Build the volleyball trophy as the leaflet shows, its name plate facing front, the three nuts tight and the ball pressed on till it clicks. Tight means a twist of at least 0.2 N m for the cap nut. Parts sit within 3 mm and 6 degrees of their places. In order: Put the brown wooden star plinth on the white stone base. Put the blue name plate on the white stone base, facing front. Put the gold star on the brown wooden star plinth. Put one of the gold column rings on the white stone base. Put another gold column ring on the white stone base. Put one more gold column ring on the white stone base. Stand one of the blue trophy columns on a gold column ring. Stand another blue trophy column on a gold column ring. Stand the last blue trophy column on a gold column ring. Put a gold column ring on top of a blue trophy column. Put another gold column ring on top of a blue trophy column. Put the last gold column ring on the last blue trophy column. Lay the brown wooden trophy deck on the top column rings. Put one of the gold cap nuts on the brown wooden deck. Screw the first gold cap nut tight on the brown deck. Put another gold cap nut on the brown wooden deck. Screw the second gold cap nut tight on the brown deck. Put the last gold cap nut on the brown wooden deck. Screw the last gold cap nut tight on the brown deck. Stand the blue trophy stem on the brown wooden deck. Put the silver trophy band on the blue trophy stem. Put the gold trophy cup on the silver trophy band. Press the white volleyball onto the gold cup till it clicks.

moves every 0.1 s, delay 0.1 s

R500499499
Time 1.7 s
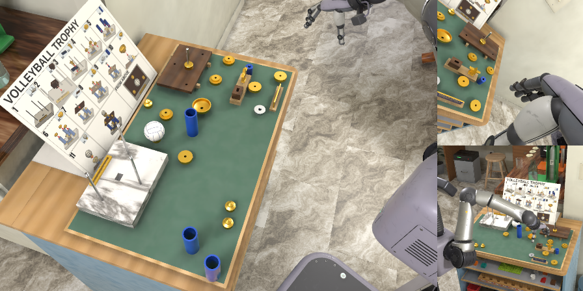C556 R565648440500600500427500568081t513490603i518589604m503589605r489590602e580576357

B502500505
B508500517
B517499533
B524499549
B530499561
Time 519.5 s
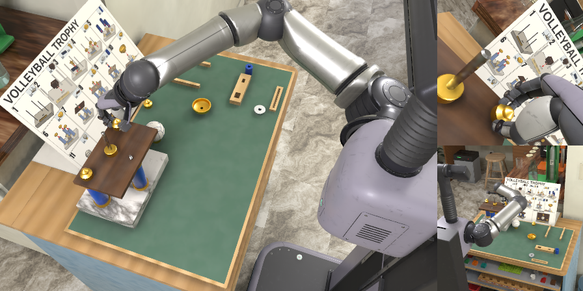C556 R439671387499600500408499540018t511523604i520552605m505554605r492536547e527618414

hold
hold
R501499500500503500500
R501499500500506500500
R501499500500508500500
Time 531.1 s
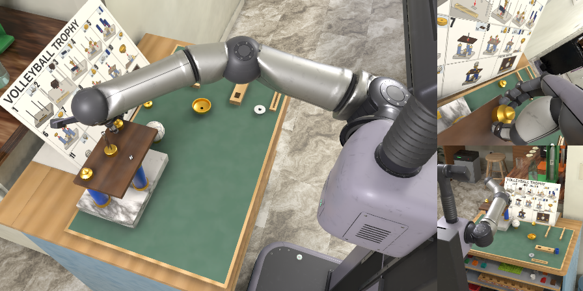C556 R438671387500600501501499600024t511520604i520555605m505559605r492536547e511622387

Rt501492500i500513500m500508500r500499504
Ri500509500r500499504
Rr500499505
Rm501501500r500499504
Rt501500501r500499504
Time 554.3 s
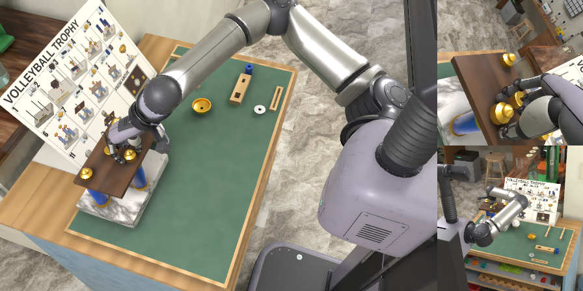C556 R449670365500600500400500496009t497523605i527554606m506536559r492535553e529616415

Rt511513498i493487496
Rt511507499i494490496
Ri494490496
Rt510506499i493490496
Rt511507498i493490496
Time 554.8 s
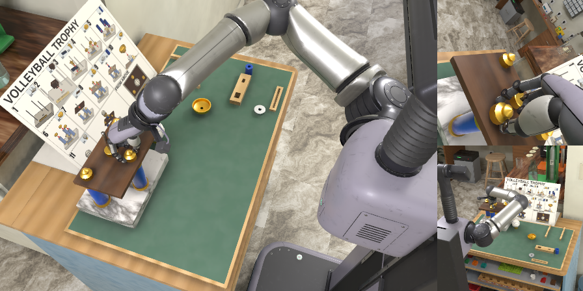C556 R449670365500600500400500496004t501528604i524552605m506536559r492535553e529616415

Rt511508498i493490496
Rt511509497
Rt511510497i496489496
Rt510511496i497488496
hold
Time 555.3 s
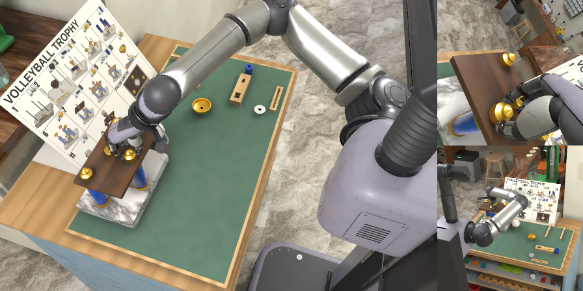C556 R449671365500600500400500496009t507524604i517554606m506536559r492535553e529616415

Rt503497500i497502500
Rt502495500i499505500
Rt500495500i500505500
Rt496497500i505503500
Rt489501500i510498500
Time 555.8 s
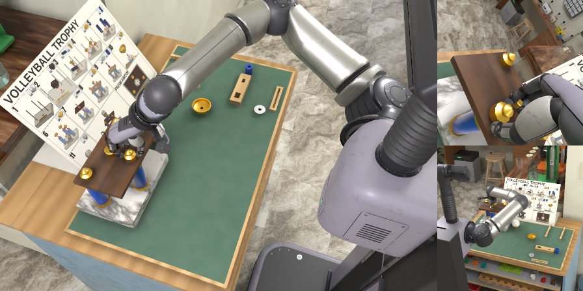C556 R450670365500600500400500496016t511519604i513559605m506536559r492535553e529616415

Rt486506500i513494500
Rt489508500i510492499
Rt497509500i503492499
Rt506511500i497490498
Rt510513499i493487497
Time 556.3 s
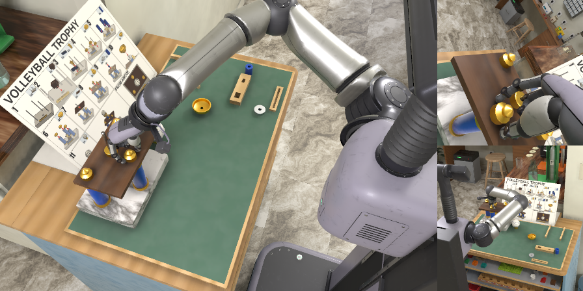C556 R449670365500600500400500496007t497525605i527552605m506536559r492535553e529616415

Rt511508499i493490497
hold
Rt511506499
Rt510507498i494490496
Rt511508498
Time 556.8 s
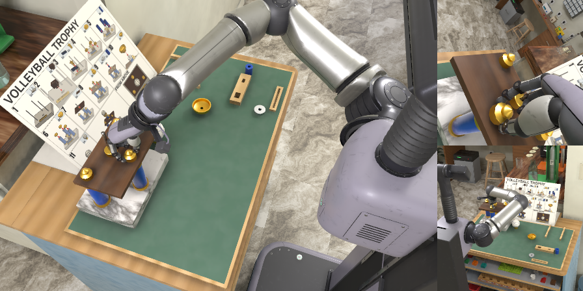C556 R449670365500600500400500496005t502527605i523552606m506536559r492535553e529616415

Rt511509497i494490495
Rt511510497i494489496
Rt511511497
Ri497488496
Rt504498500i498501500
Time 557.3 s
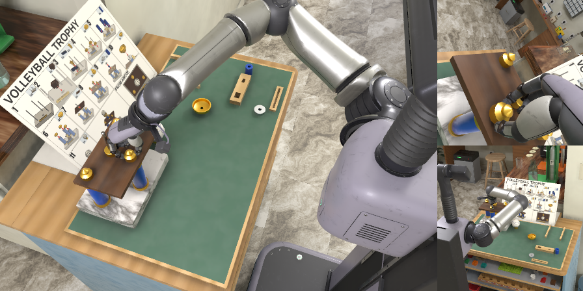C556 R449670365500600500400500496009t509524605i514555605m506536559r492535553e529616415

Rt502495500i499504500
Rt501494500i500505500
Rt498496500i503503500
Rt492500500i509500500
Rt487505500i513496500
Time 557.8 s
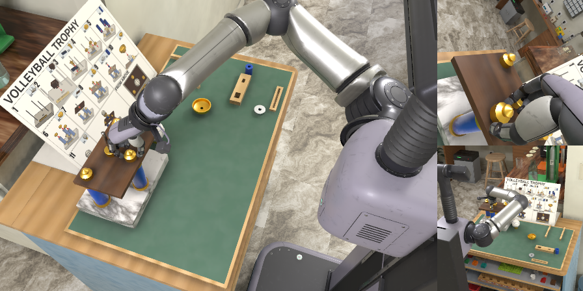C556 R450670365500600500400500496017t510518605i514560605m506536559r492535553e529616415

Rt487507499i512493499
Rt493508499i506492499
Rt502510499i498490498
Rt509512499i494488497
Rt510512499i493487497
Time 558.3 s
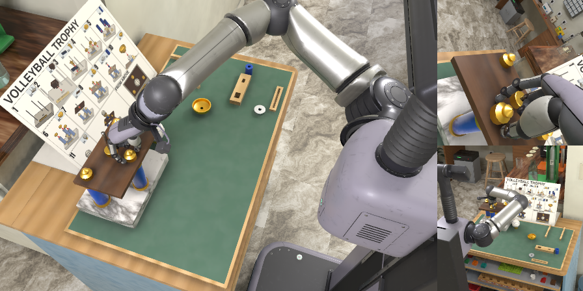C556 R449670365500600500400500496003t498528604i526551605m506536559r492535553e529616415

Rt511507500i494490497
Ri493491497
Rt511507499i493491496
Rt511507498i493490496
Rt512508497i494490495
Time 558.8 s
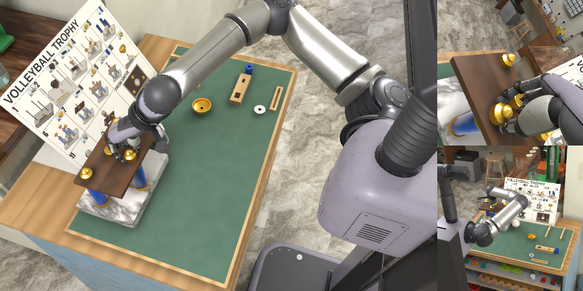C556 R449670365500600500400500496005t502527605i522553606m506536559r492535553e529616415

Ri494489496
Rt511510497
Ri497488496
Rt508512496
Rt503496500i498503500
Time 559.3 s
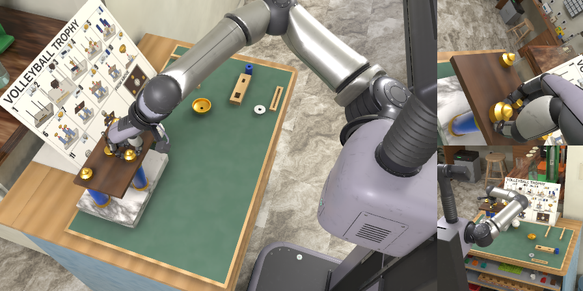C556 R449670365500600500400500496009t510524605i514555605m506536559r492535553e529616415

Rt501494500i499505500
Rt499495500i501505500
Rt494498500i506502500
Rt489502500i512497500
Rt486506500i513494500
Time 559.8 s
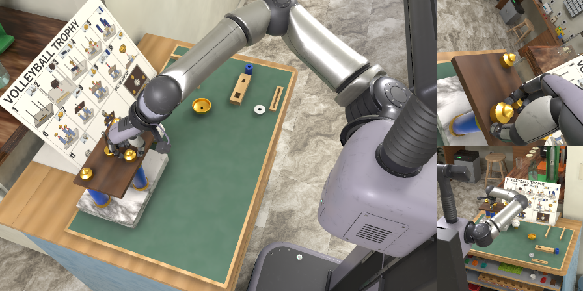C556 R450670365500600500400500496017t508519604i516560605m506536559r492535553e529616415

Rt491508500i509492500
Rt499510500i502491499
Rt507512499i495489497
Rt510513498i492487496
Rt511507500i493490497
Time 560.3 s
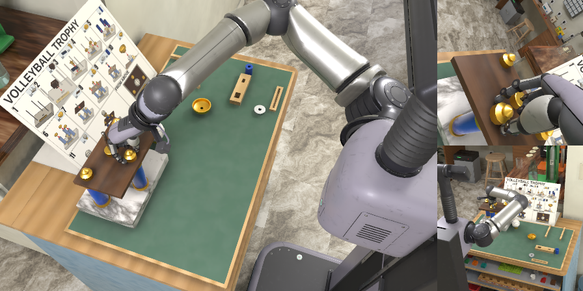C556 R449670365500600500400500496003t499528605i527551605m506536559r492535553e529616415

Rt511506500
Rt511506499i494490496
Rt511507498i494490496
Rt511508497i493490495
Rt511509497
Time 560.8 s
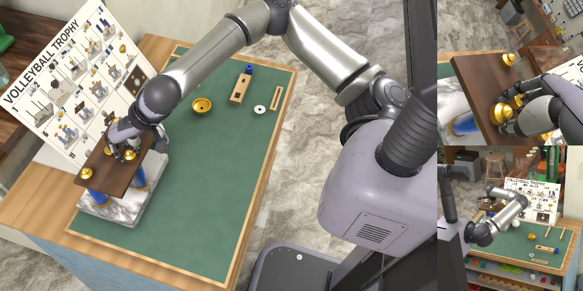C556 R449670365500600500400500496006t502526605i522553606m506536559r492535553e529616415

Rt511510497i495489496
Ri496489496
Rt509512496
Rt504498500i498501500
Rt502495500i499505500
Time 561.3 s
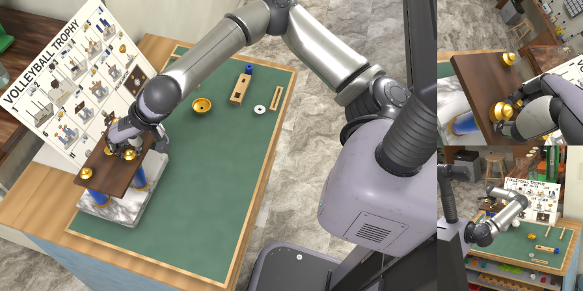C556 R449671365500600500400500496010t510523604i513555605m506536559r492535553e529616415

Rt501494500i500505500
Rt497497500i504503500
Rt491501500i510499500
Rt486505500i513495500
Rt488507500i512493500
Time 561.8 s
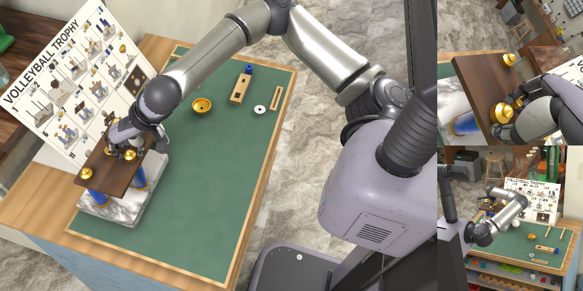C556 R449670365500600500400500496016t506519605i519559605m506536559r492535553e529616415

Rt495509500i505492500
Rt504511499i498490498
Rt510513499i493487497
Rt511508500i493489497
Rt510506500i493490497
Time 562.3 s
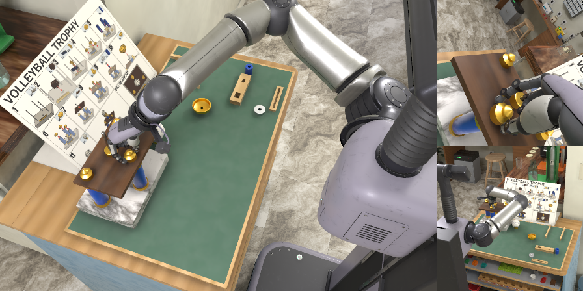C556 R449670365500600500400500496002t499529604i526551605m506536559r492535553e529616415

Rt511507499
Ri494490496
Rt511508497i494490495
Rt511509497i493490495
Rt512509497
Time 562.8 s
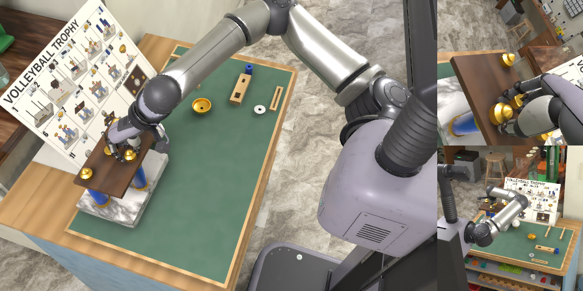C556 R449670365500600500400500496006t504526605i521553606m506536559r492535553e529616415

Rt511510497i495489496
hold
Rt504498500i497501500
Rt502496500i498503500
Rt502494500i499505500
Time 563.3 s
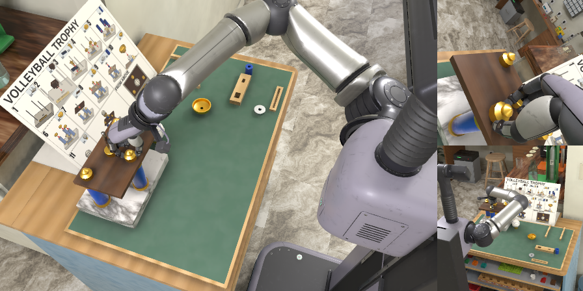C556 R449671365500600500400500496011t510522605i513556605m506536559r492535553e529616415

Rt499496500i502503500
Rt493499500i507501500
Rt487504500i512497500
Rt487507500i513493500
Rt492508500i508492500
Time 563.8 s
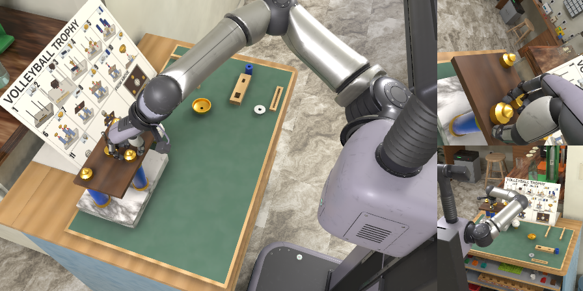C556 R449670365500600500400500496015t502520605i522558605m506536559r492535553e529616415

Rt501510500i500491499
Rt508513499i494488497
Rt510513498i492487496
Rt511507499i494490497
hold
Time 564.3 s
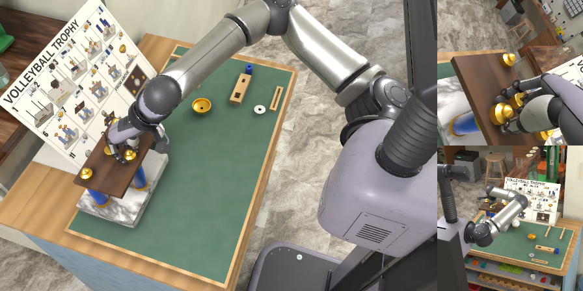C556 R449670365500600500400500496002t499529604i525551606m506536559r492535553e529616415

Rt511506499i494490496
Rt511507498i493490496
Rt511508497
Rt511509497i494490496
Rt511510497i495489496
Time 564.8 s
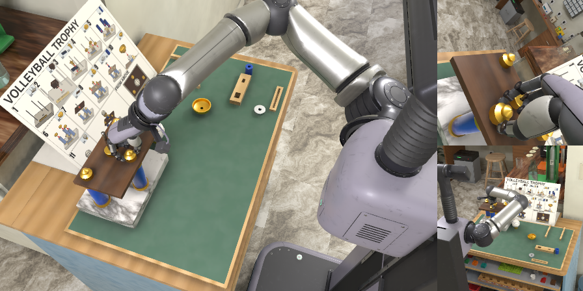C556 R449670365500600500400500496007t505525604i520554606m506536559r492535553e529616415

Ri495489496
Rt509512497
Rt503497500i498502500
Rt502494500i500505500
Rt500495500i501505500
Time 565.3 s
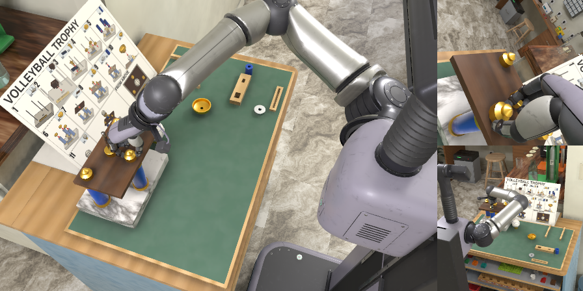C556 R449671365500600500400500496012t511522605i512556606m506536559r492535553e529616415

Rt495497500i505502500
Rt489502500i511498500
Rt486506500i513494500
Rt489508499i510493499
Rt497509499i503492499
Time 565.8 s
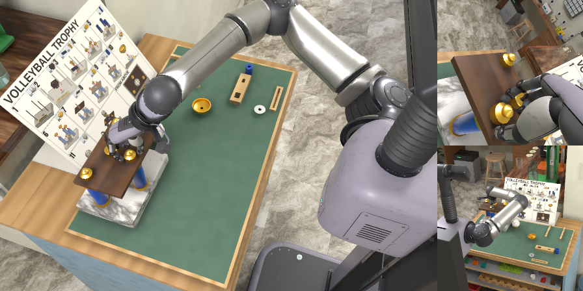C556 R449670365500600500400500496012t499521605i525556606m506536559r492535553e529616415

Rt505511499i496490498
Rt510513499i493487497
Rt511507500i494490497
Ri494490497
Rt511507499
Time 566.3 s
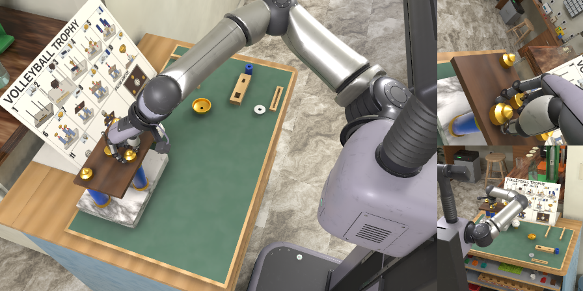C556 R449670365500600500400500496003t500528604i525551606m506536559r492535553e529616415

Rt511507498i494490496
Rt511508497i493490495
Rt511509497i493490495
Rt511510497i494489496
Rt511511497i496489496
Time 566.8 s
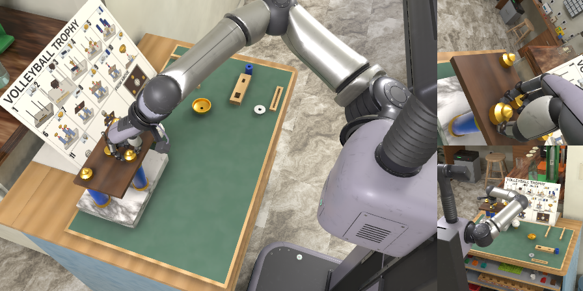C556 R449670365500600500400500496007t505525604i519554605m506536559r492535553e529616415

hold
Rt504498500i497501500
Rt502495500i499504500
Rt502494500i500505500
Rt498496500i503503500
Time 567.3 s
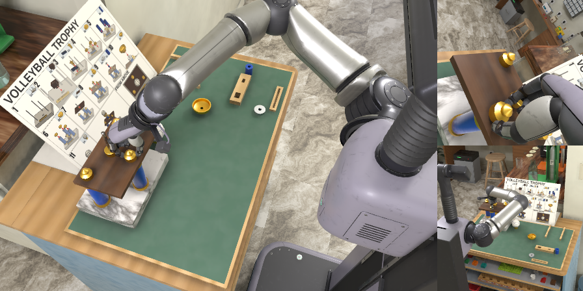C556 R449670365500600500400500496014t511520604i513558605m506536559r492535553e529616415

Rt492500500i509500500
Rt487505500i513495500
Rt487507500i512493500
Rt493508500i506492500
Rt502510499i498490498
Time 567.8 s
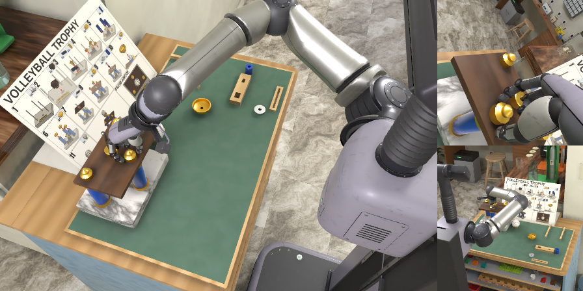C556 R449670365500600500400500496010t497522605i527555605m506536559r492535553e529616415

Rt509513499i493488497
Rt510512498i492487496
Rt511507500i494490497
Rt511506499
Rt511507499i494490496
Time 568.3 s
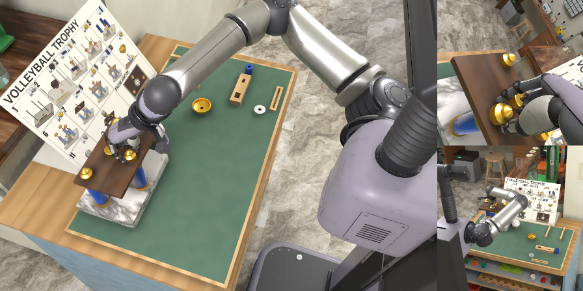C556 R449670365500600500400500496003t500528605i525551606m506536559r492535553e529616415

Rt511507498i493490496
Rt512508497i493490495
Rt512509497i494489496
Ri495489496
Rt510512497
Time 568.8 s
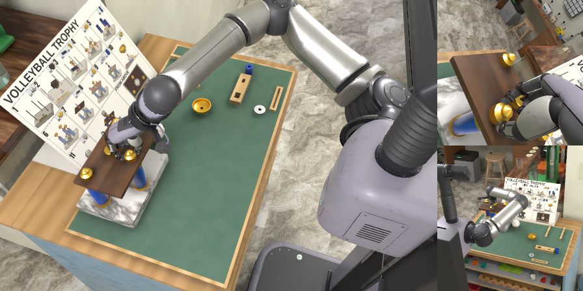C556 R449671365500600500400500496009t507524604i517554606m506536559r492535553e529616415

hold
Rt503497500i499503500
Rt501494500i499505500
Rt499495500i501505500
Rt494498500i506502500
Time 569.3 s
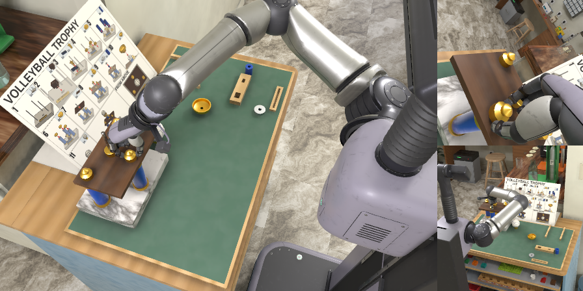C556 R449670365500600500400500496015t511520605i513558605m506536559r492535553e529616415

Rt488503500i511497500
Rt486506500i513493500
Rt491508499i509492499
Rt499509500i502492499
Rt507512499i495489497
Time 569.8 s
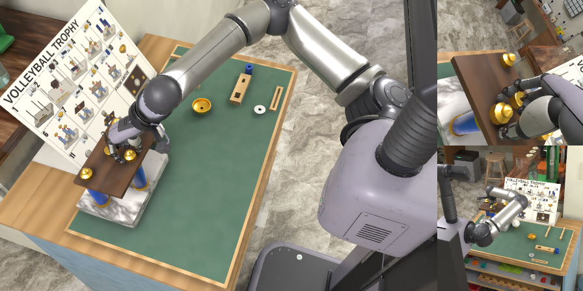C556 R449670365500600500400500496008t497524604i527553605m506536559r492535553e529616415

Rt510513499i492487497
R501500499t511507499i494490497
hold
Rt511506499i494490496
Rt511507498i493490496
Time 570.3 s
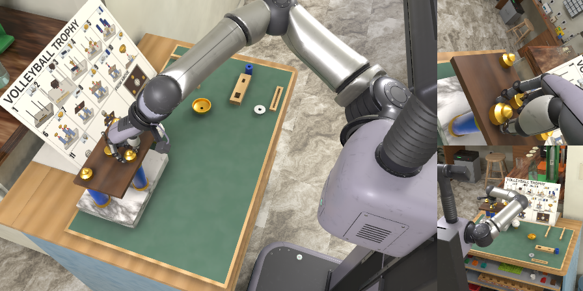C556 R449670365500600500400500496003t501528604i525551606m506536559r492535553e529616415

Rt512508498i493490496
Rt512509497i494490495
Rt511510497i495489496
Rt511511497i496488496
Rt509512496
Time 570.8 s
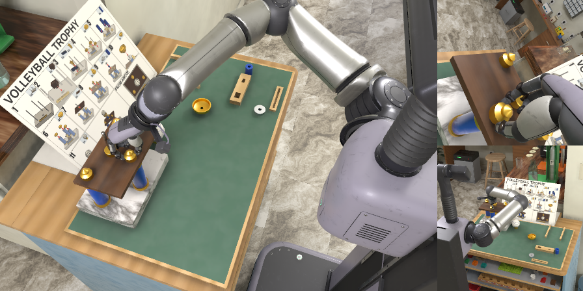C556 R449671365500600500400500496009t507524604i517555605m506536559r492535553e529616415

Rt503498500i497501500
Rt502495500i499504500
Rt501494500i500505500
Rt497497500i504503500
Rt490501500i509499500
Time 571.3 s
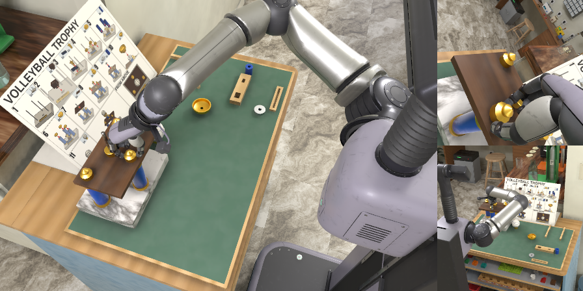C556 R450671365500600500400500496016t511519604i513559605m506536559r492535553e529616415

Rt486505500i513495500
Rt488507500i512493500
Rt495508500i505492499
Rt504511499i497490498
Rt510513499i493487497
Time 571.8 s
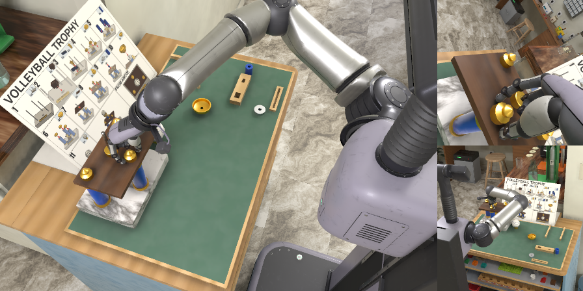C556 R450670365500600500400500496006t497525605i527552605m506536559r492535553e529616415

Rt512508499
Ri494490497
Ri494490496
Rt510507498i493490495
Rt511508498
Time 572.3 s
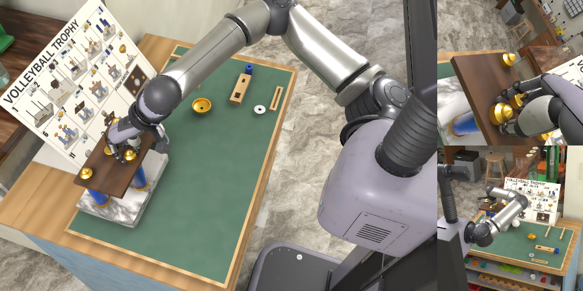C556 R449670365500600500400500496005t502527605i524552606m506536559r492535553e529616415

Rt511509497i493490495
Rt512510497i494489496
Ri495489496
Rt510511496i497488496
Rt504498500i497501500
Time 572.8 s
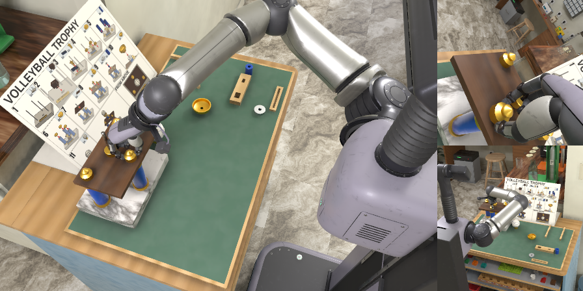C556 R449671365500600500400500496009t508524604i515555605m506536559r492535553e529616415

Rt503496500i498503500
Rt502495500i500505500
Rt499496500i502503500
Rt493499500i508501500
Rt487503500i512496500
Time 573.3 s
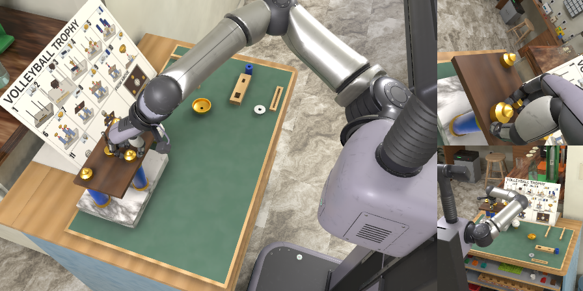C556 R450670365500600500400500496017t511518604i514560605m506536559r492535553e529616415

Rt487507500i513493500
Rt492508500i508492500
Rt501510500i500491499
Rt508512499i494488497
Rt510513499i492487496
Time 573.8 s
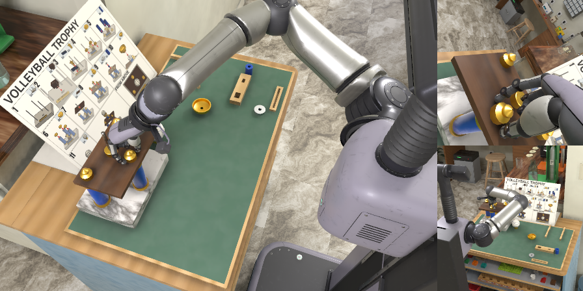C556 R449670365500600500400500496004t499527605i527551605m506536559r492535553e529616415

Rt510507500i493490497
Rt511507499
Ri493491496
Rt511508498
Rt511509497i493490495
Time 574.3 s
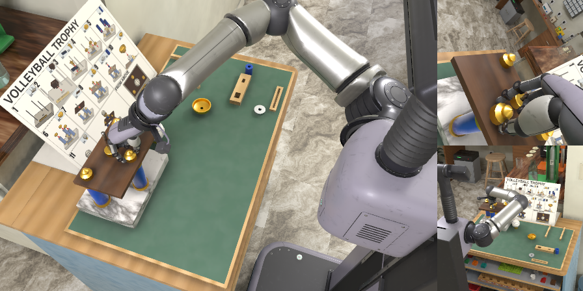C556 R449670365500600500400500496005t502526605i522553606m506536559r492535553e529616415

Rt511509497
Rt511510497i495489496
Rt510511496i497488496
hold
Rt503497500i498502500
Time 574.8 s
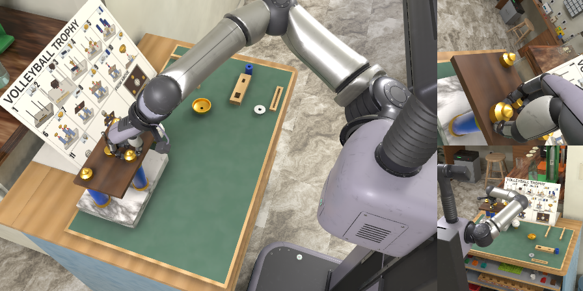C556 R449671365500600500400500496009t509523605i515555605m506536559r492535553e529616415

Rt501495500i499505500
Rt500495500i500505500
Rt496497500i505502500
Rt489502500i510498500
Rt486506500i513494500
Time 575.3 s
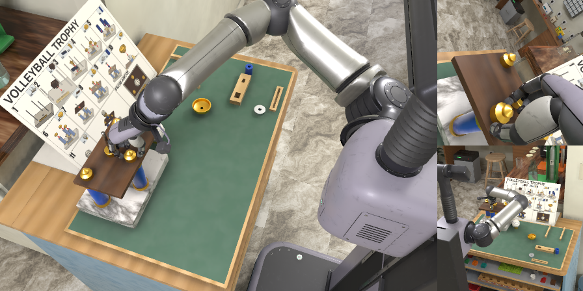C556 R450670365500600500400500496017t509518604i516560605m506536559r492535553e529616415

Rt489508500i510493500
Rt497509500i503492499
Rt506511500i497489498
Rt510513498i493487496
Rt511508499i493490497
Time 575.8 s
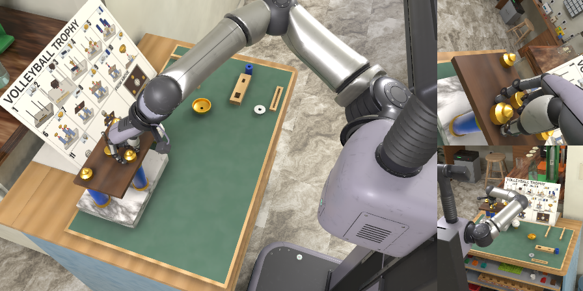C556 R449671365500600500400500496003t499528605i526551605m506536559r492535553e529616415

hold
Rt511506499
Rt511507498i495490496
Rt511508498i494490496
Rt511509497i493490495
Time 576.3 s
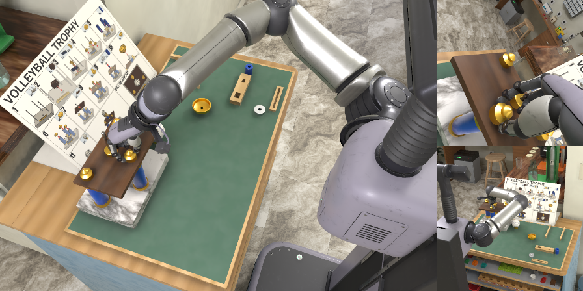C556 R449671365500600500400500496005t503526604i523553606m506536559r492535553e529616415

Rt511510497i494489496
Rt511511497i496489496
Ri498488496
Rt504498500i497501500
Rt503495500i498504500
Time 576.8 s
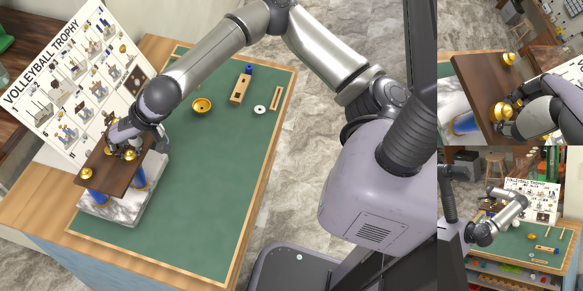C556 R449671365500600500400500496009t510524605i514555605m506536559r492535553e529616415

Rt502494500i499505500
Rt498496500i503503500
Rt491500500i508500500
Rt487505500i513495500
Rt487507500i512493500
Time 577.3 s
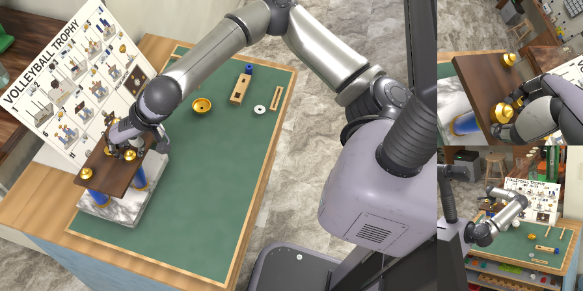C556 R450671365500600500400500496017t506518605i518559605m506536559r492535553e529616415

Rt494508499i507492499
Rt503510499i499490498
Rt509513499i493488497
Rt510512499i492488497
Rt510507500i493490497
